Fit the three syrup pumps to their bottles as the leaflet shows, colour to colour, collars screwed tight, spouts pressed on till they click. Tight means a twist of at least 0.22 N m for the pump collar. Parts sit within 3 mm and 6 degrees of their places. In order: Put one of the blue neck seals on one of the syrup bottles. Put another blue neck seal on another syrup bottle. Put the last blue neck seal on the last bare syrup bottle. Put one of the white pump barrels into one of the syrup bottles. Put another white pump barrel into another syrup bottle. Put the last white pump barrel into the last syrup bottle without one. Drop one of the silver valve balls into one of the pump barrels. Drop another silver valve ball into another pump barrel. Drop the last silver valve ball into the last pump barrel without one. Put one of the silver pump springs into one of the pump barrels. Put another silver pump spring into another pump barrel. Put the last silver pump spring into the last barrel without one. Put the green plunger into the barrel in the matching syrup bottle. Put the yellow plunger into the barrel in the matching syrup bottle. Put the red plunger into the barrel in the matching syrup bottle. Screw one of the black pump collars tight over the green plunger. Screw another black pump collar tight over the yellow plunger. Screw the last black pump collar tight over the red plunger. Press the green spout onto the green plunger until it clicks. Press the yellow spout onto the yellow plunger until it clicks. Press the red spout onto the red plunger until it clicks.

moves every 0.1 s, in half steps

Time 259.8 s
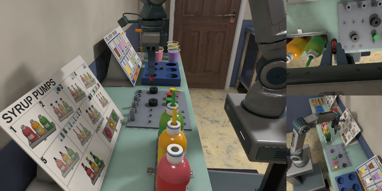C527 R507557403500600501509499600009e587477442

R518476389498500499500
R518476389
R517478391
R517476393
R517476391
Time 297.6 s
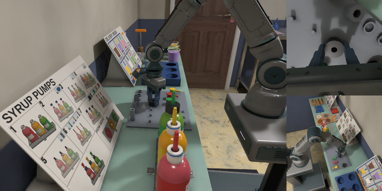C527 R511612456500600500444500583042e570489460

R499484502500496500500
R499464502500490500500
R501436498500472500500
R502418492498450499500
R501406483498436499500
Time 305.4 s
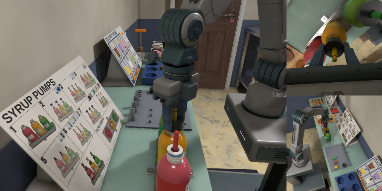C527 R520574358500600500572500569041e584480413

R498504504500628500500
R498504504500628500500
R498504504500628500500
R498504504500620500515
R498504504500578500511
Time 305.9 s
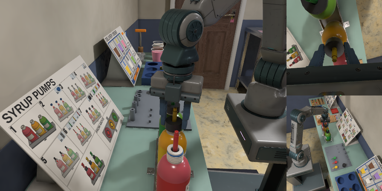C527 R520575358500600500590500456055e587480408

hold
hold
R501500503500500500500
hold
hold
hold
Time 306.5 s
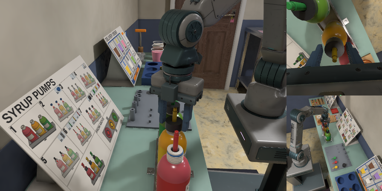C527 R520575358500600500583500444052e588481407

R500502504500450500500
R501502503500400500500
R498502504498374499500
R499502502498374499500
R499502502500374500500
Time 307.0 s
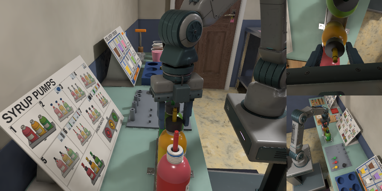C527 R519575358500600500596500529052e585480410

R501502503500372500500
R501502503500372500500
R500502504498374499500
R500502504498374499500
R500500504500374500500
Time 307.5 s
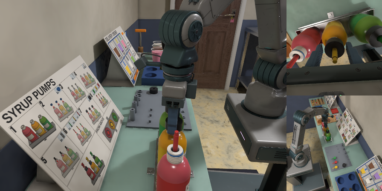C527 R520575358500600500515500599052e582481415

R501500503500372500500
R501502503500372500500
R500502504498374499500
R500502504498374499500
R501500503500372500500
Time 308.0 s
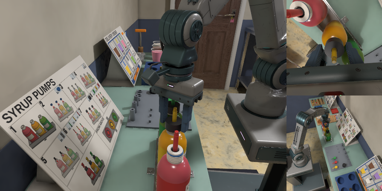C527 R520575358500600500425500566052e579481420

R501502503499372502500
R500502504499374502500e456522504
R500502504500374500500
R500500504500374500500
R501500503498372499500
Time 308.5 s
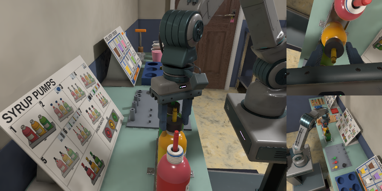C527 R520575358500600500413500451052e573483426

R500500504498372499500
R498502504500382500460
R500502504499424502460
R501500503497468501460
R501500503498494499490
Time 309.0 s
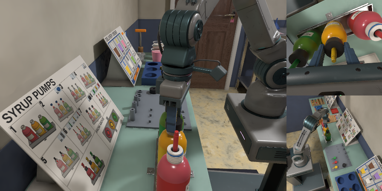C527 R520575358500600500464500407042e568486431

R501500503498508499490
R501502503500550500490
R501502503500596500500
R501502503500622500500
R501502503500626500500
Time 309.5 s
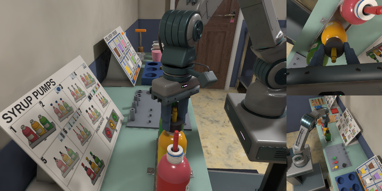C527 R520575358500600500414500449042e572484427

R501502503500626500500
R501502503500628500500
R499502502500628500500
R499502502500626500500
R499502502500626500500
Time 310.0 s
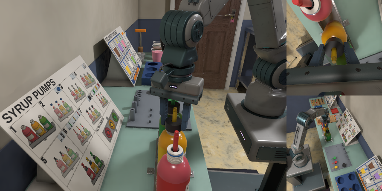C527 R520575358500600500417500555042e578482421

R499502502500626500500
R499502502500628500500
R499502502498628499500
R499502502498626499500
R499502502500626500500
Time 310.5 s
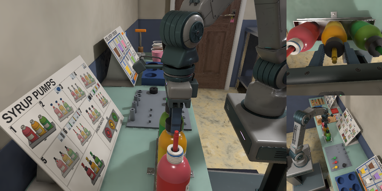C527 R520575358500600500513500599042e582481415

R499502502498628499500
R499502502498628499500
R499502502500626500500
R499502502500626500500
R498502504498626499500
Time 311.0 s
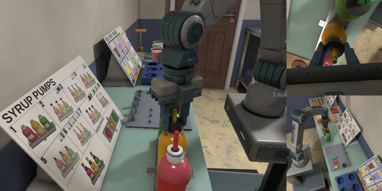C527 R520576358500600500591500542042e585480411

R498502504500628500500e494514464
R500502504500628500500
R501502503500620500514
R501502503500578500510
hold
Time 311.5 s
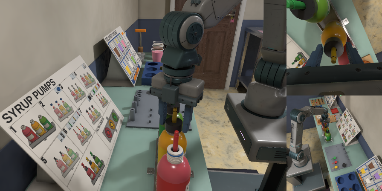C527 R520576358500600500583500444052e587480407

hold
hold
hold
R498502504500450500500
R498502504500400500500
R498502504500376500500
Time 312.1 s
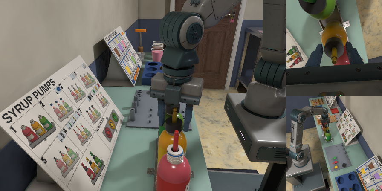C527 R520576358500600500593500464052e586480408

R500502504498374499500
R501502503498372499500
R500500504500372500500
R501500503500374500500
R501502503500374500500
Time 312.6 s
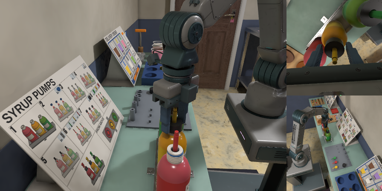C527 R520576358500600500566500576052e583480413

R498502504500372500500
R500502504500372500500
R500502504500374500500
R501502503498374499500
R501502503498372499500
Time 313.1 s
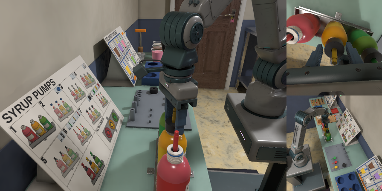C527 R520576358500600500461500592052e580481418

R500500504500372500500
R500500504500374500500
R499500502500374500500
R498502504500372500500
R500502504499372502500
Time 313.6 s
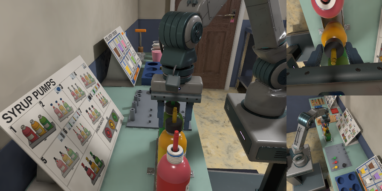C527 R519576358500600500400500504052e575483423

R500502504497374501500
R503500503498374499500e453530507
R501502503500374500500
R500500504500372500500
R500500504500372500500
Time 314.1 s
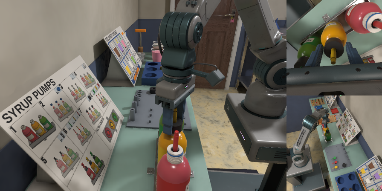C527 R520576358500600500453500412052e569486430

R500500504498374499500
R500502504497374501500
R500502504497382501460
R501502503500422500460
R501500503500468500460
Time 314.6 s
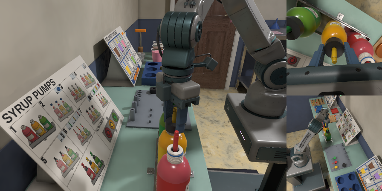C527 R519576358500600500548500412042e562491437

R501502503500496500490
R501502503498502499490
R500502504498500499490
hold
hold
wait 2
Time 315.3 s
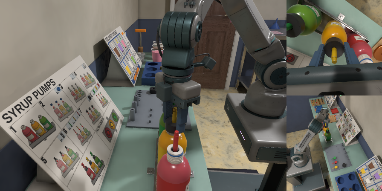C527 R519576358500600500551500414042e562491437

R501502503500548500500
R501502503500594500500
R501502503500618500500
R501502503500618500500
R501502503500618500500
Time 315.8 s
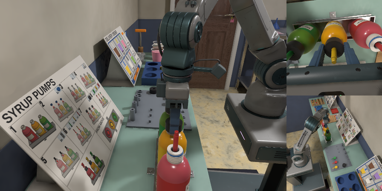C527 R519576358500600500480500402042e567487432

R501502503500620500500
R501502503501620498500
R501502503501618498500
R501502503500618500500
R499502502500620500500
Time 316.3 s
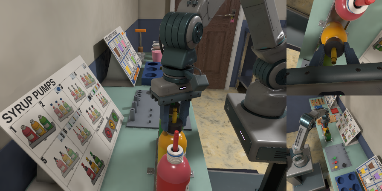C527 R520576358500600500405500469042e574483425

R499502502501620498500
R499502502499618497500
R499504502498618499500
R499504502498618499500
R499504502498620499500e491512463
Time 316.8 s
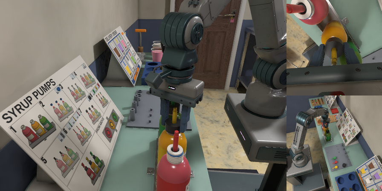C527 R520576358500600500426500567042e579481419

R499504502498620499500
R499504502498618499500
R499504502498618499500
R499504502498620499500
R499504502498620499500
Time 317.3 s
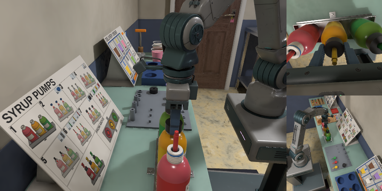C527 R520576358500600500511500599042e582481415

R499504502498618499500
R499504502498618499500
R498504504498620499500
R498504504500618500500
R498504504500610500500
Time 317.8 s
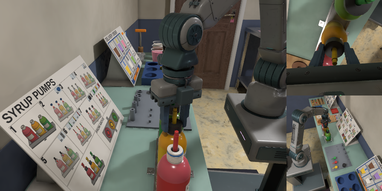C527 R520577358500600500595500530042e585481410

R498504504500600500500
R498504504500588500500
R498504504500578500500
R498502504500566500500
R500502504500556500500
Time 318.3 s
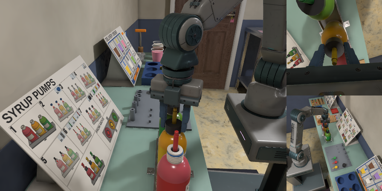C527 R520577358500600500590500457042e587481407

R500502504500546500500
R499502502500536500500
R499502502500524500500
hold
hold
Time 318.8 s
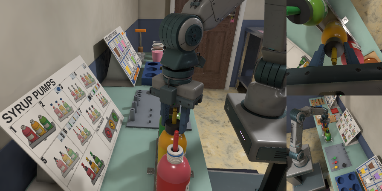C527 R520577358500600500577500436041e588481406

R500502504500504500514
R500502504500504500511
hold
hold
R499500502
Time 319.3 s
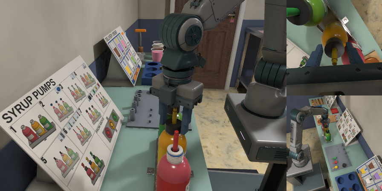C527 R520577358500600500576500435052e588481406

R499486502
R501466503
R500436504498496499500
R499414506498488499503
R498408519500470500500
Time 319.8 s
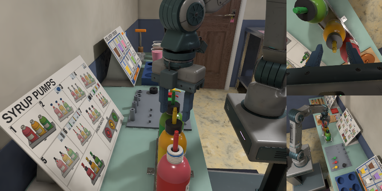C527 R520567358500600500577500436052e591479409

R499416535500454500500
R498442561500448500500
R497472582500448500500
R495506601500442500500
R495526610500436500500
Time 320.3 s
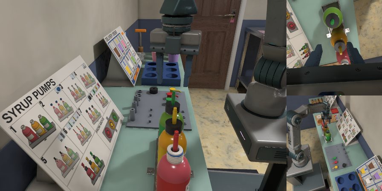C527 R519552371500600500596500472055e596475419

R495538616500434500500
R495540615500434500500
R495542615500434500500
R495542615502432501500
R495542615502432501500
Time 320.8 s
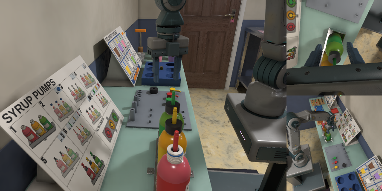C527 R518562400500600499596500529055e599473427

R495540615500434500500
R495540615500434500500
R494542614502432501500
R495542615502432501500
R495542615501434498500
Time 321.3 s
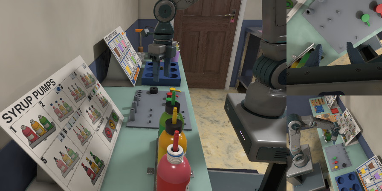C527 R517572431499600499558501581055e595473433

R495542615501434498500
R495542615502432501500
R495542615502432501500
R496542613500432500500
R494542612500434500500
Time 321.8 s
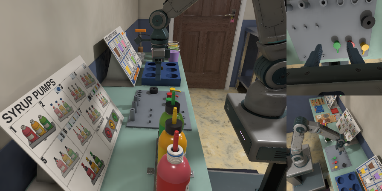C527 R516583459500600499504501600055e586477441

R496542613500434500500
R495546610502434501500
R495554601502434501500
R496568575500440500500
R499576550500448500500
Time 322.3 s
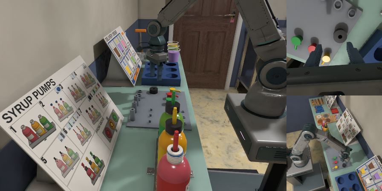C527 R515595484500600499449501586055e575484456

R500568524502462501500
R500550509502474501500
R499526502
R499512502
hold
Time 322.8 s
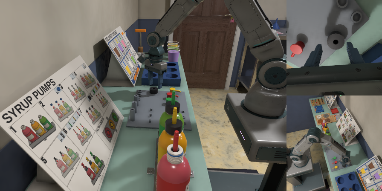C527 R515606487500600500433500574055e571488461

hold
R495508502
R490516502
R488520501
R493520501
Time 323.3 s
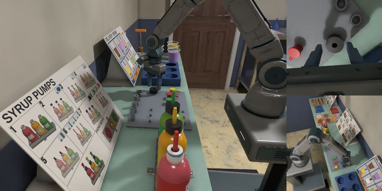C527 R513608487500600500433500574055e569490461

R497518501
R499518502
R501518503
R501518503
hold
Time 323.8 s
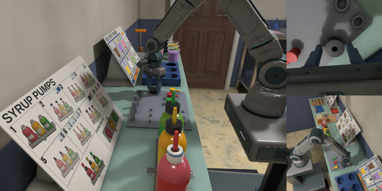C527 R513612487500600500433500574055e567492462

hold
hold
R499502502499500502460
R498504504500500500460
R501504503500500500460
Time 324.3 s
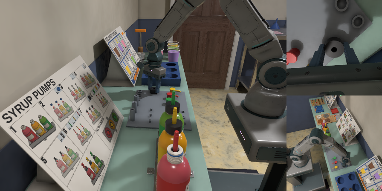C527 R513612487500600500433500574042e567492463

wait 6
R499504502
hold
hold
R499488502500498500500
R499466502500494500500
R499436497500478500500
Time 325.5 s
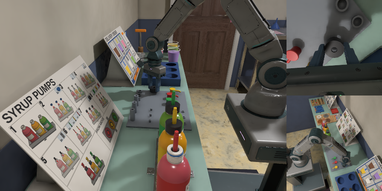C527 R513609487500600500432500573042e569490462

R500414487500462500500
R501402470500450500500
R501402450500446500500
R502414430500444500500
R501428412498444499500
